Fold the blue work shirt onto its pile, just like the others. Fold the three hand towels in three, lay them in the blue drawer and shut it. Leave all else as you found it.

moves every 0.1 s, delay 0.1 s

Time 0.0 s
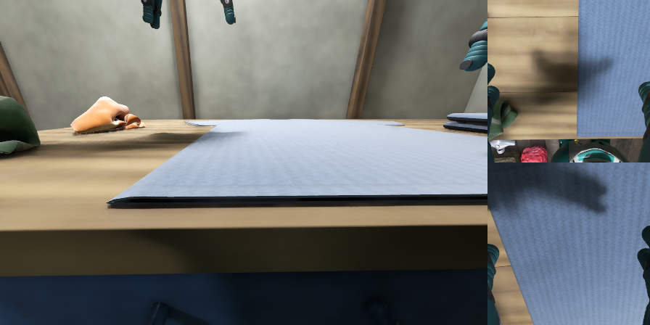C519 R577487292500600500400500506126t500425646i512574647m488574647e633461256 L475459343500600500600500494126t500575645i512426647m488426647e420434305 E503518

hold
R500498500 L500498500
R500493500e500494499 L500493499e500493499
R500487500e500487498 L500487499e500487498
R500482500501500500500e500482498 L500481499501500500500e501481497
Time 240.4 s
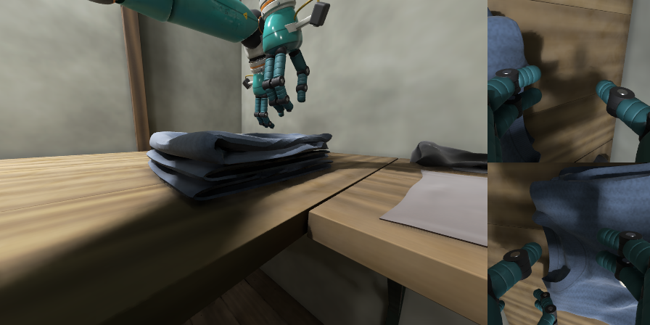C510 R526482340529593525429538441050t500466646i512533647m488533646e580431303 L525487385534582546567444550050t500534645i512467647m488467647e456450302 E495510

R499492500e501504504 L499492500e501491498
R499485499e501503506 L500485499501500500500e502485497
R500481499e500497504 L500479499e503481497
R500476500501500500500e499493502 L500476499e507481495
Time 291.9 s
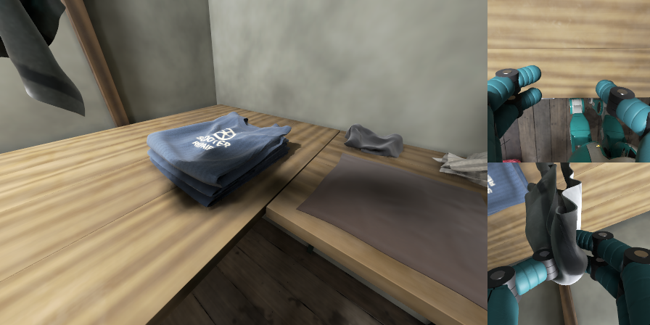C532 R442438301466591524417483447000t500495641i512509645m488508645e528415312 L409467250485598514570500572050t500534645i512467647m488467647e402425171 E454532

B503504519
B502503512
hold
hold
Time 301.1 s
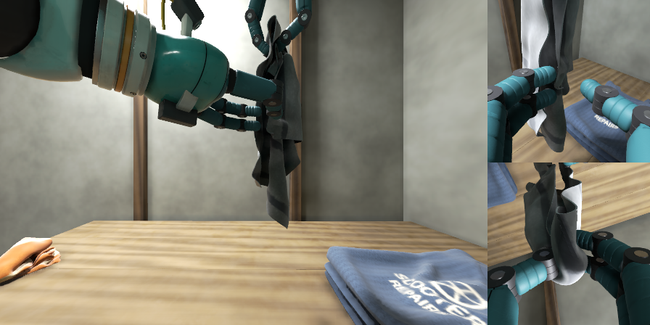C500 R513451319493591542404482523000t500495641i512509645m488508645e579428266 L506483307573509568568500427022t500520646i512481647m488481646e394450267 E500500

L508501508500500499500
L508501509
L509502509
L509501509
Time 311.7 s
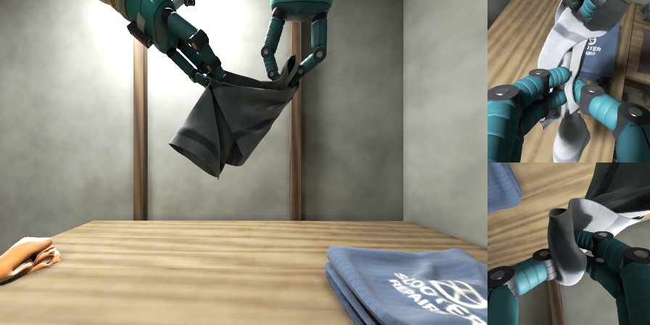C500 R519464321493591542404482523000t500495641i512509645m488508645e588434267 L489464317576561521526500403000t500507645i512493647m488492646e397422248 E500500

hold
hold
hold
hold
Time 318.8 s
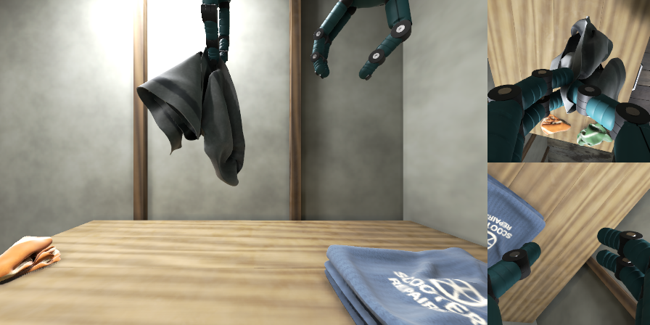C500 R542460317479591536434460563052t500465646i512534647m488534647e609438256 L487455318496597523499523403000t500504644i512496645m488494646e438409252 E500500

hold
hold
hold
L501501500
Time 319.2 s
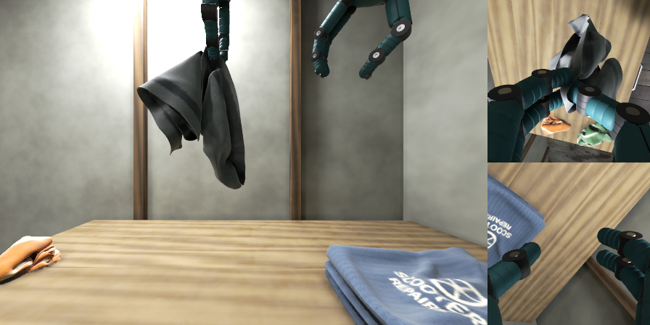C500 R542460317479591536434460563052t500465646i512534647m488534647e608438256 L487455318496597523499523403000t500504644i512496645m488494646e438408251 E500500

hold
hold
hold
hold
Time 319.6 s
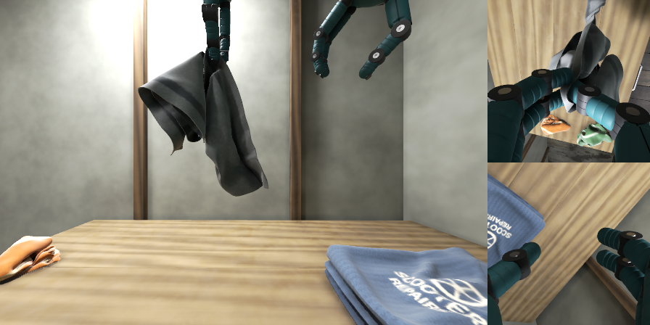C500 R542460317479591536434460563052t500465646i512534647m488534647e609438256 L488455318496597523499523403000t500504644i512496645m488494646e438408251 E500500

hold
R501501500499503503500t500501500i500499500m500499500
R502502500497506506500m500499499
R503504500495508509500t500505499i500496499m500496499
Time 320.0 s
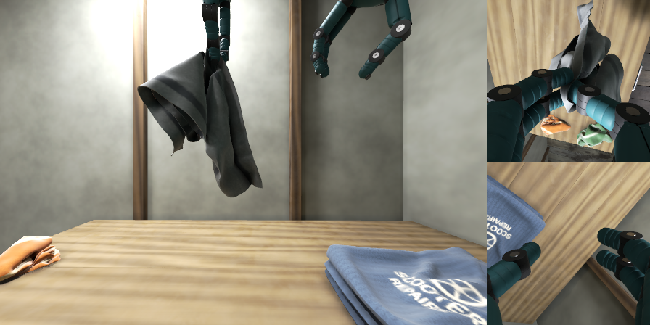C500 R542460317478591536436459565051t500465646i512534647m488534647e609438256 L488455318496597523499523403000t500504644i512496645m488494646e438408251 E500500

R504506499493510511500t500501500i500499500m500499500
R503508499493510512500t500505499i500496499m500496500
R503509499493510512500t500501500i500499500m500499500
R503509499493511512500
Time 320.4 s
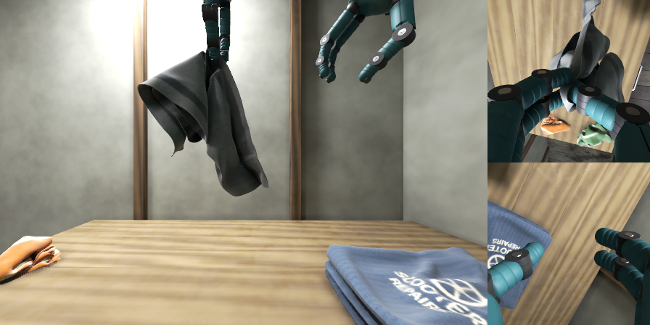C500 R543463317469590531452457576046t500468646i512532647m488531647e612441254 L488455318496597523499523403000t500504644i512496645m488494646e438408251 E500500

R502509499493511512500m500499500
R502510498493511512500i500499500
R502512498493511512500i500500501m500499500
R502512498493510512500t500504500i500497500m500498500e512507488
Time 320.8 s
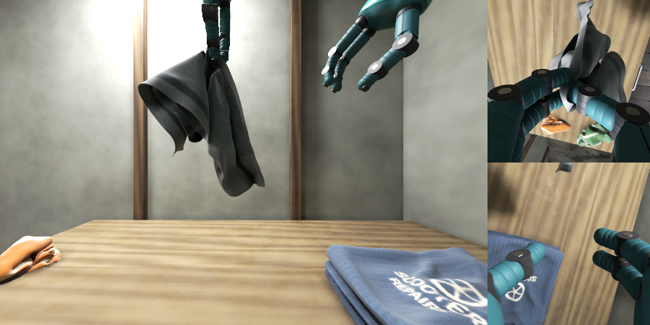C500 R543467316458586528474458587044t500469645i512531646m488530647e617445251 L488455318496597523499523403000t500504644i512496645m488494646e438408251 E500500

R502512498494510512500t500502500i500498500
R501513498494511512500t500504499i500496499m500497499
R501515498493511512500t500501500i500499500m500499500
R501514498493510512500t500499500i500499500
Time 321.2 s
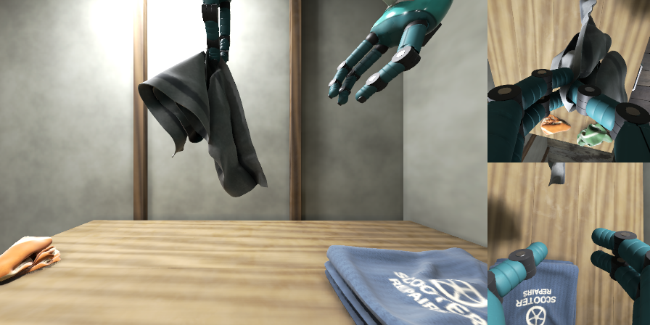C500 R544472315447580528496465593039t500472645i512528646m488528646e622449246 L488455318496597523499523403000t500504644i512496645m488494646e438409251 E500500

R501515498493511512500t500499500
R501515498493511512500i500499500m500499500
R501515498493510512500i500500501m500500501
R501516497493510512500t500504500i500497500m500497500
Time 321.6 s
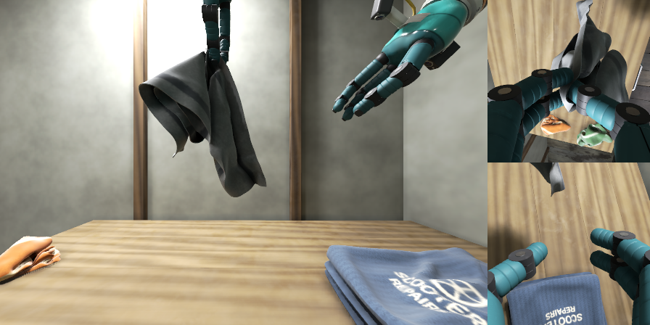C500 R544479314438572530518476595039t500471645i512527646m488528646e627453241 L488455318496597523499523403000t500504644i512496645m488494646e438409251 E500500

R500517497494510513500t500502500i500498500m500498500
R499517497497506514500t500505499i500495499m500495499
R498518497499502516500t500499501i500499500m500499500
R496519497501499517500t500503500i500497500m500497500
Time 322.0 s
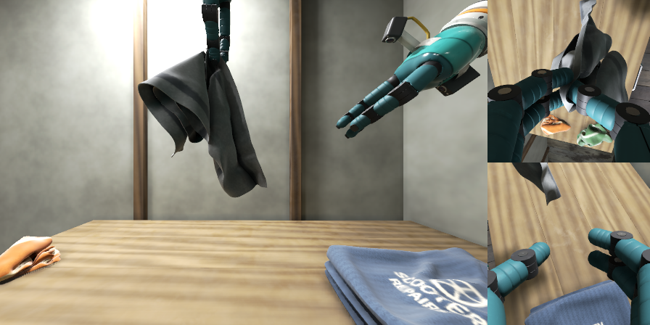C500 R544486313428562533533489594034t500474645i512525647m488525647e631456235 L488455318496597523499523403000t500504644i512496645m488494646e438409251 E500500

R494520498503498517500t500499501i500500501m500500501
R492522498503498517500t500501500i500499500
R490524498503498517500i500499500m500499500e505530502
R489523498503498515500i500499500m500499500e505542504
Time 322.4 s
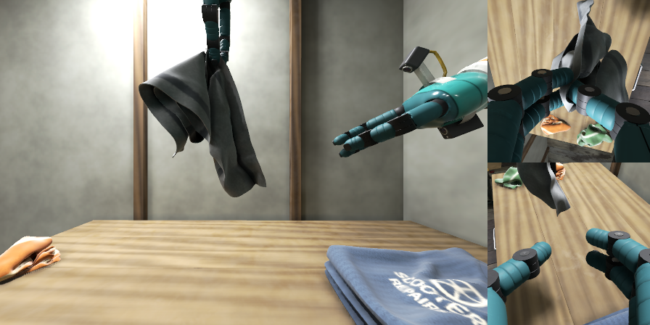C500 R541494312414540533534495594031t500475645i512524647m488524647e633464232 L488455318496597523499523403000t500504644i512496645m488494646e438409251 E500500

R490522498502498514500e503550503
R492521498501499513500t500501500e501551501
R494515499502499510500e499542499
R496513499501499507500
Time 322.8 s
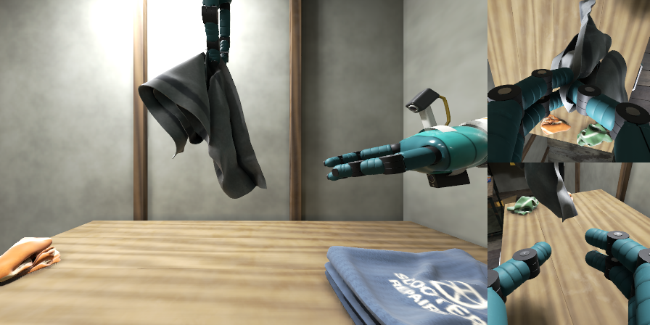C500 R536503311407520531532499595030t500475645i512523647m488523647e635484233 L488455317496597524498524403000t500504644i512496645m488494646e438409251 E500500

hold
R499501499
hold
hold
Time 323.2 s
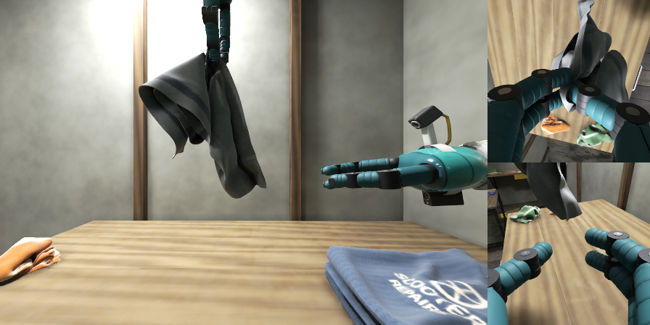C500 R535506311406513531531500595030t500476645i512523647m488523647e634492233 L488456318496597523499523403000t500504644i512496645m488494646e438409251 E500500

hold
hold
R494498500500503499500
R487495500499506499500i500499500m500498500e500497502
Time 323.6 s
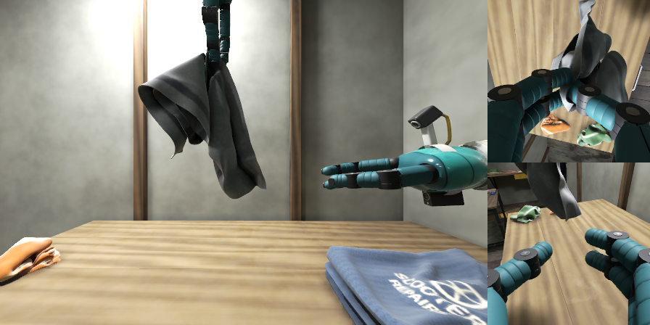C500 R535506311406514531531500595030t500476645i512523647m488523647e634492233 L488456318496597523499523403000t500504644i512496645m488494646e438409251 E500500

R481494499499509498500t500501500e499492505
R477495499498510497500t500500501e497480510
R479495500499510497500t500504499i500496499m500497499e496472513
R483497500499508498500t500501500i500499500m500500499
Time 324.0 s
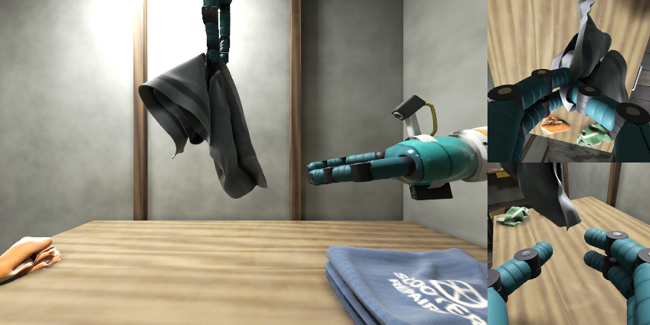C500 R527504311411517542542501591028t500476645i512522647m488522647e634487236 L488456318496597523499523403000t500504644i512496645m488494646e438409251 E500500

R485500500498507498500
R484498504499506498500m500501500
R481501506500504499500
R479505510e482485526
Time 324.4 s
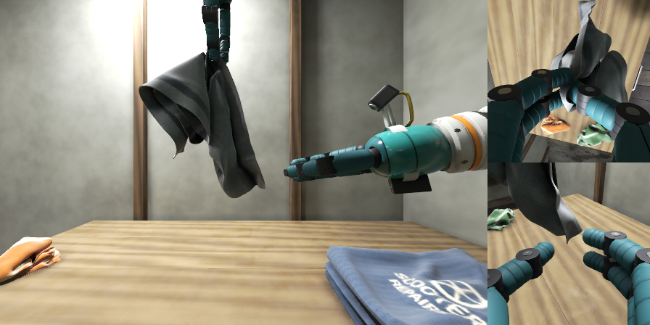C500 R520503312416520551552500585026t500478645i512521647m488521646e630472243 L488455318496597523499523403000t500504644i512496645m488494646e438409251 E500500

R480506513e481491526
R480505514e482496524
R481507513e483500523
R484503511e486499517
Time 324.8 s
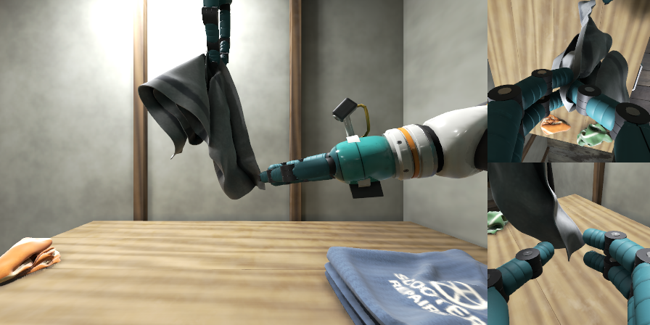C500 R511506317417520552553500585026t500478645i512521647m488521646e622469254 L488456318496597523499523403000t500504644i512496645m488494646e438409251 E500500

R489502507e490498512
R495500503e494497506
Re498499502
R500499500
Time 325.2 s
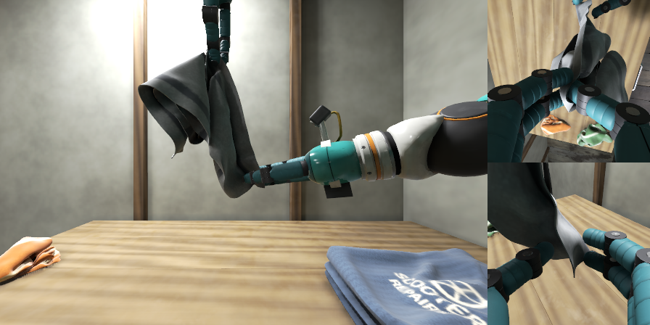C500 R506507321417520552553500585026t500478645i512521647m488521646e618468260 L488456318496597523499523403000t500504644i512496645m488494646e438409252 E500500

hold
hold
hold
hold
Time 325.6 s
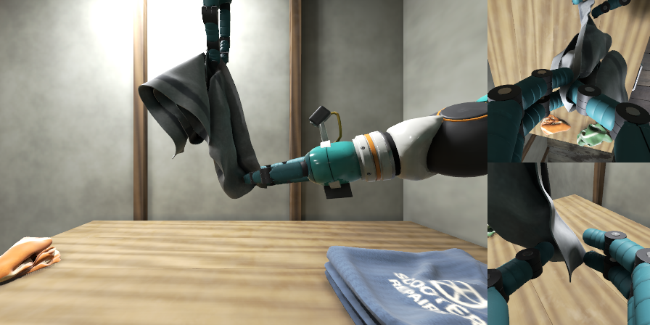C500 R506507321417520552553500585026t500478645i512521647m488521646e617468260 L488456318496597523499523403000t500504644i512496645m488494646e438409251 E500500

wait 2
R500500499t500504500i500496500m500496500
R501500498t500503499i500497499m500498500
Rt500503500i500496500m500498500
R500500499t500504500i500495500m500496500
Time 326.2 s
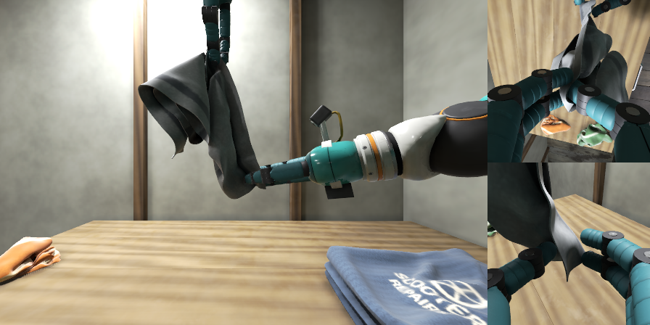C500 R506506320417520552553500585021t500480645i512518646m488519646e618468260 L488456318496597523499523403000t500504644i512496645m488494646e438409251 E500500

R500500499
Rt500504500i500495500m500496500
Rt500504500i500495500m500496500
Rt500504500i500495500m500496500
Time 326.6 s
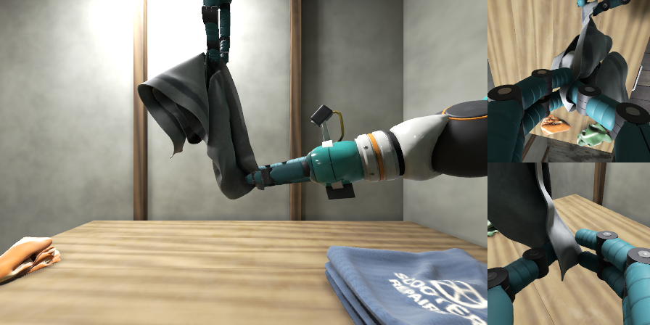C500 R506507320417520552553500585013t500484645i512513647m488515646e618468260 L488456318496597523499523403000t500504644i512496645m488494646e438409251 E500500

Rt500504500i500495500m500496500
Rt500504500i500495500m500495500
Rt500504500i500495500
Rt500504500i500494500m500495500
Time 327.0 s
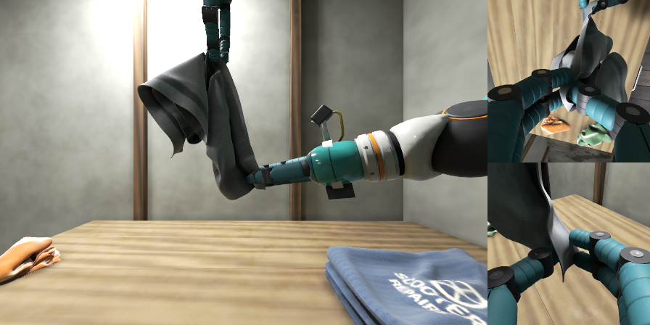C500 R506506320417520552553500585003t500489645i512508647m488511646e618468260 L488456318496597523499523403000t500504644i512496645m488494646e438409251 E500500

Rt500504500i500494500m500495500
Rt500504500i500494499m500495500
Rt500505500i500495499m500495500
Rt500506500m500495500
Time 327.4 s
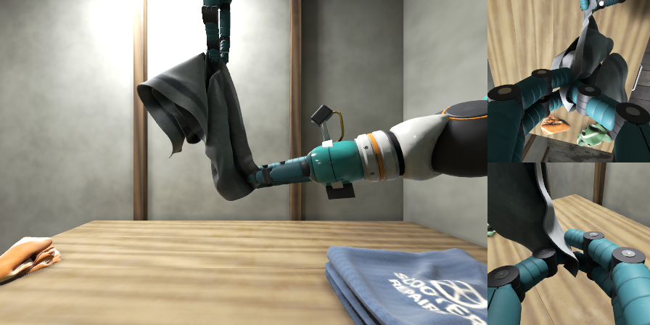C500 R506506320417520552553500585000t500492646i512504648m488506647e618468260 L488456318496597523499523403000t500504644i512496645m488494646e438409251 E500500

Rt500503499m500498499
Rt500508496i500491496m500493497
Rt500513493i500487494m500489495
Rt500516492i500486493m500487494
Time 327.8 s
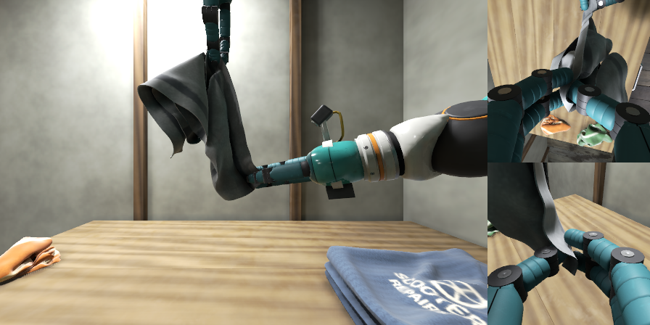C500 R506506320417520552553500585000t500493646i512504648m488505647e618468260 L488456318496597523499523403000t500504644i512496645m488494646e438409251 E500500

hold
hold
hold
R504497500499499497500 L496501500500500496500
R508495500497498495500 L493503500499500491500
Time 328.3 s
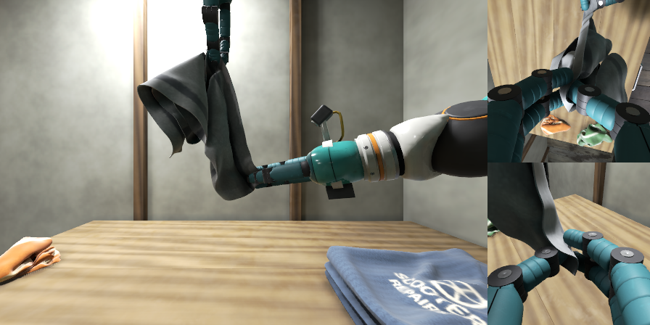C500 R506507320417521552553500585000t500493646i512503648m488505647e618468260 L488456318497597523499523403000t500504644i512496645m488494646e438409251 E500500

R512491501496497493500 L489506500497500487500
R514488501495496491500 L488509500497501484500
R516484501495495490500 L489511500497501482500
R515482501495495490500e501475487 L490513500496501482500
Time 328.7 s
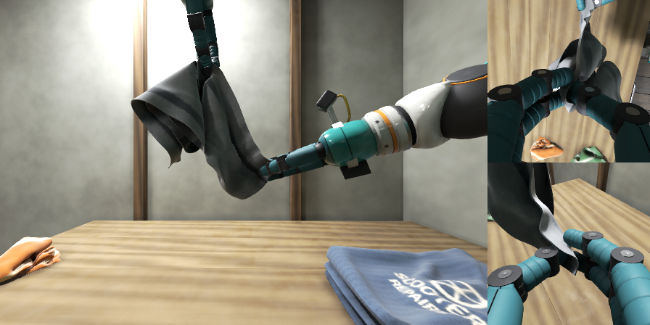C500 R512502320418534546549499587000t500494646i512503648m488505647e619458255 L484459318517596520502520402000t500504644i512496645m488494646e425411252 E500500

R515482500495495489500 L491515500496500482500
R516481501495494488500 L492516501497500482500
R515477501498493487500 L493519500499499482500
R516474500500492485500 L494524500500497482500e466519496
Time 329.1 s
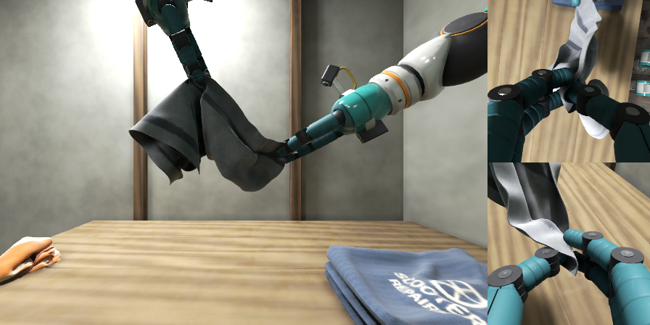C500 R519494320421550536541498591000t500494646i512503648m488504647e619449250 L480465318543589515507514401000t500504644i512496645m488494646e409418253 E500500

R515471499500491484500 L495526500500496482500e468520495
R512469499500491484500 L496528500500496482500
R506470500500492484500e484478503 L497529501499497483500
R500469501501494483500 L500526500499498483500
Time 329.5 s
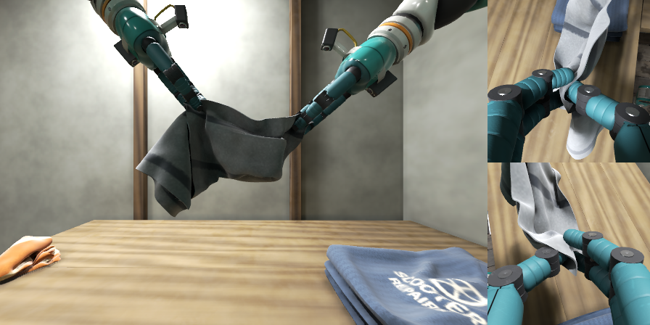C500 R525481319431567527527490596000t500494646i512503648m488504647e617441249 L479476318564575518516510402000t500504644i512497645m488493646e394427251 E500500

R495470500502495482500 L504527500499498483500
R493472499503496482500 L508529500499499483500
R490472499503497483500 L513526500500499484500
R488474499503498483500 L515524500500499485500
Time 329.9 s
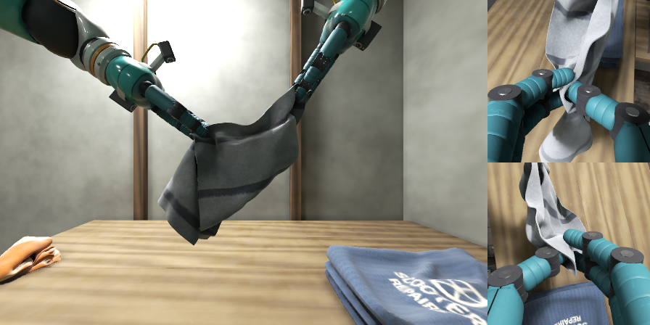C500 R523469319449583525516481597000t500494646i512503648m488504647e606430251 L482488318581556518520504402000t500504644i512497645m488493646e385440253 E500500

R487477499502498482500e462474505 L515521499500500486500
R487481499501499482500e459476505 L514517499501500488500e493539511
R485483499500500482500e456480506 L514515500501500490500e495539510
R483483500499500482500e452482505 L515512501502500490500e498536508
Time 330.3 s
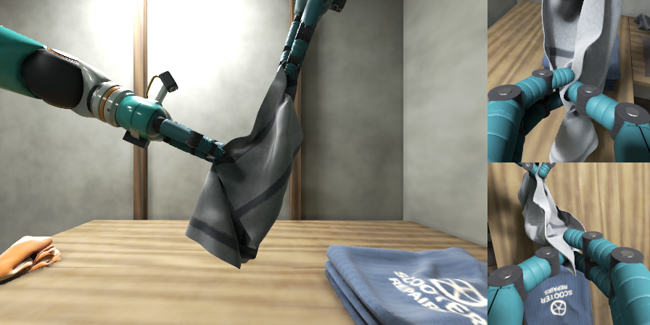C500 R518459319472593526508476597000t500494646i512503648m488504647e591420254 L489496318590540519521501402000t500504644i512497645m488493646e382456258 E500500

R483489501499500481500 L515515500501500491500e499538509
R482489501499500482500 L515511500502499492500e500536508
R485493501499500486500 L512508500501500493500
R490494500500500491500 L508502500501500495500
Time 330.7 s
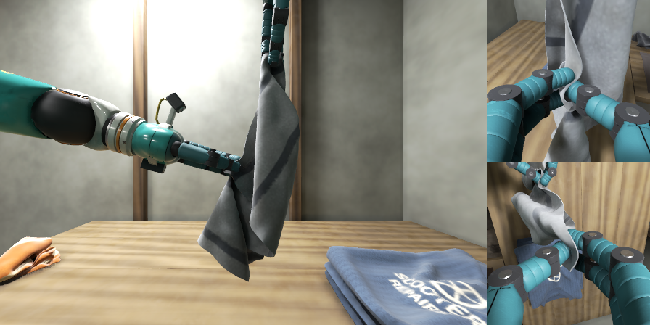C500 R511454319498597523501477597000t500494646i512503648m488504647e569414256 L496502318594528520521500402000t500504644i512497645m488493646e381472262 E500500

R496497499501500495500 L505500500
hold
R500500500500500500500 L501501500500500499500
L500501500
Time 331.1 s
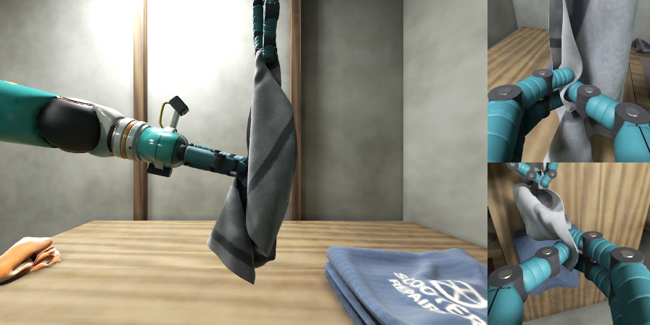C500 R510453319505597524500476597000t500494646i512503648m488504647e562414257 L497502318595525521521500402000t500504644i512497645m488493646e382476263 E500500

L500500500500500500500
hold
L500500499
hold
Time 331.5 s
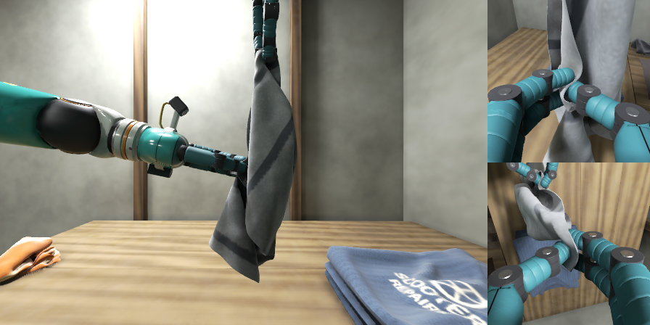C500 R510453319504597524500476597000t500494646i512503648m488504647e562414257 L497502318595524521521500402000t500504644i512497645m488493646e382477263 E500500

hold
hold
hold
hold
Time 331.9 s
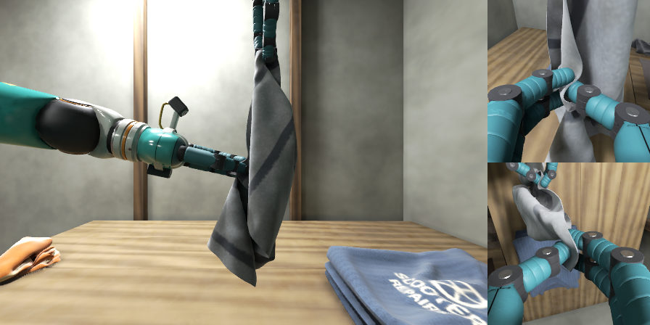C500 R510453319504597524500476597000t500494646i512503648m488504647e562414257 L497502318595524521521500402000t500504644i512497645m488493646e382477263 E500500

hold
hold
hold
hold
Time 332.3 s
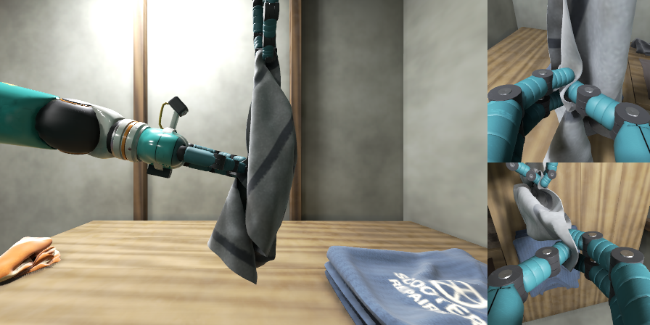C500 R510453319504597524500476597000t500494646i512503648m488504647e562414257 L497502318595524521521500402000t500504644i512497645m488493646e382477263 E500500

hold
hold
hold
hold
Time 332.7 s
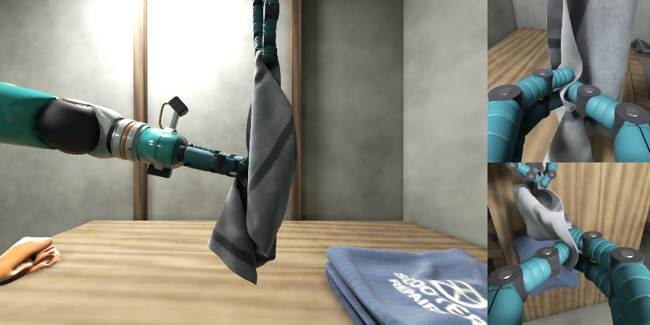C500 R510453319504597524500476597000t500494646i512503648m488504647e562414257 L497502318595524521521500402000t500504644i512497645m488493646e382477263 E500500

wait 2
Lt500489494i500508497
Lt500496497i500502499m500505498
Lt500506500i500493501m500497500
Lt500511502i500489502m500493501
Lt500511502i500488502m500492501
Lt500508501
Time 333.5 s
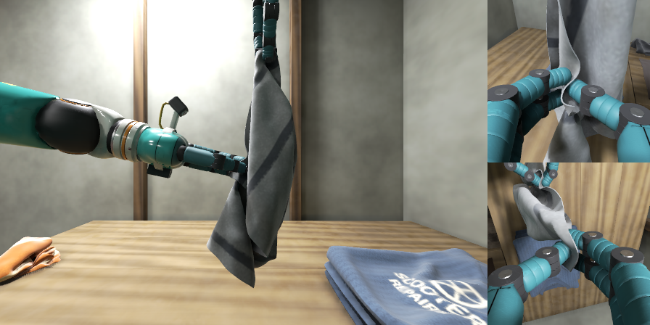C500 R510453319504597524500476597000t500494646i512503648m488504647e562414257 L497502318595524521521500402000t500509644i512492646m488491646e382477263 E500500

Lt500503500i500497500m500498500
hold
Lt500504500i500496500m500495500
hold
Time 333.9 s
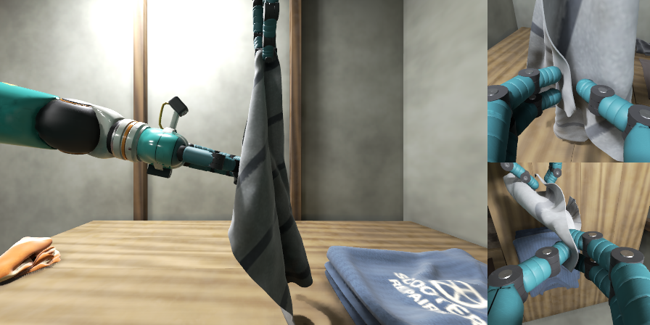C500 R510453319504597524500476597000t500494646i512503648m488504647e562414257 L497502318595524521521500402013t500516645i512485647m488486647e382477263 E500500

Lt500504500
hold
hold
hold
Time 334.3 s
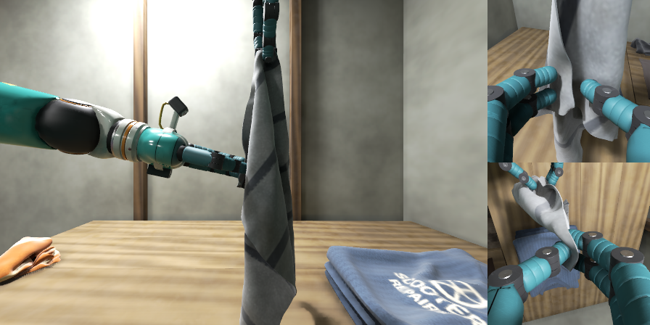C500 R510453319504597524500476597000t500494646i512503648m488504647e562414257 L497502318595524521521500402022t500520645i512481647m488481647e382477263 E500500

hold
hold
hold
hold
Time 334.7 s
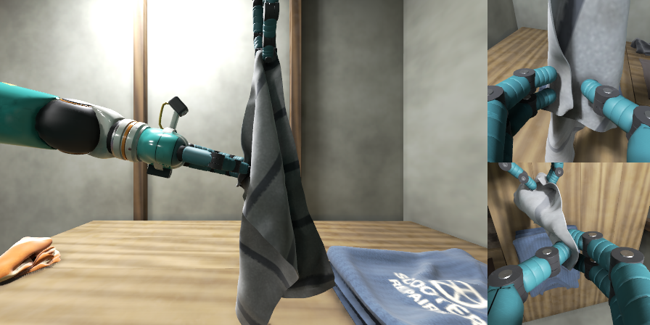C500 R510453319504597524500476597000t500494646i512503648m488504647e562414257 L497502318595524521521500402022t500520645i512481647m488481647e382477263 E500500

hold
hold
hold
hold
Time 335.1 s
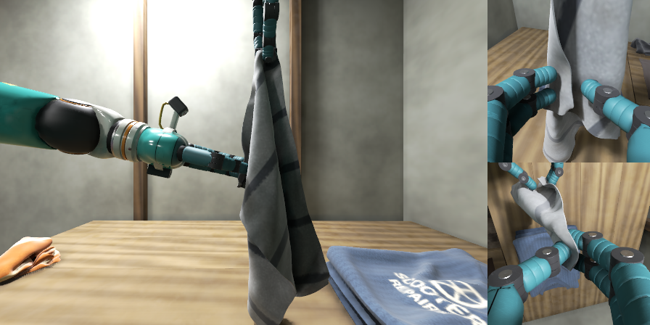C500 R510453319504597524500476597000t500494646i512503648m488504647e562414257 L497502318595524521521500402022t500520645i512481647m488481647e382477263 E500500

hold
hold
hold
hold
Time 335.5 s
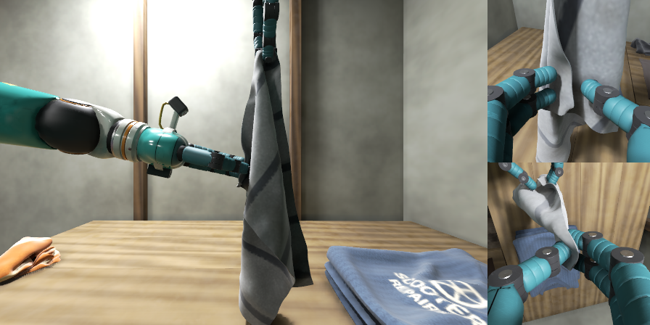C500 R510453319504597524500476597000t500494646i512503648m488504647e562414257 L497502318595524521521500402022t500520645i512481647m488481647e382477263 E500500

hold
hold
hold
hold
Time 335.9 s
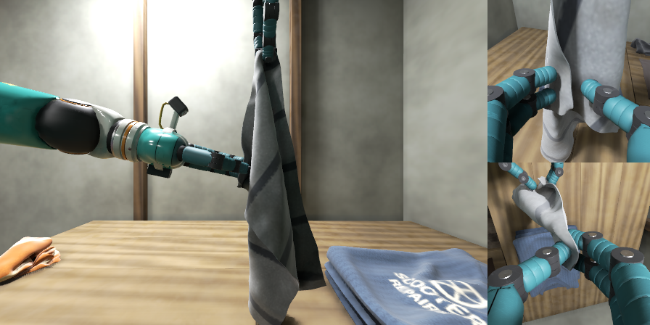C500 R510453319504597524500476597000t500494646i512503648m488504647e562414257 L497502318595524521521500402022t500520645i512481647m488481647e382477263 E500500

hold
hold
hold
hold
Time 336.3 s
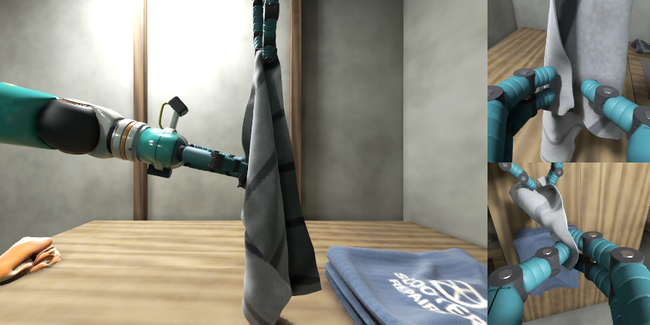C500 R510453319504597524500476597000t500494646i512503648m488504647e562414257 L497502318595524521521500402022t500520645i512481647m488481647e382477263 E500500

hold
hold
hold
hold
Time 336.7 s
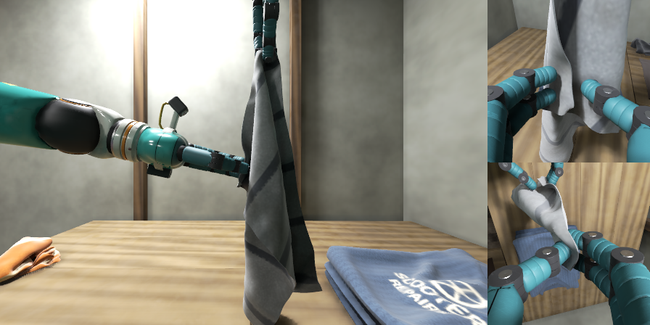C500 R510453319504597524500476597000t500494646i512503648m488504647e562414257 L497502318595524521521500402022t500520645i512481647m488481647e382477263 E500500

hold
hold
hold
hold
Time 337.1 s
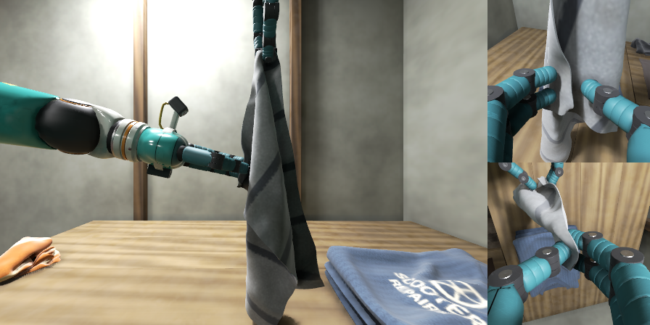C500 R510453319504597524500476597000t500494646i512503648m488504647e562414257 L497502318595524521521500402022t500520645i512481647m488481647e382477263 E500500

hold
hold
hold
hold
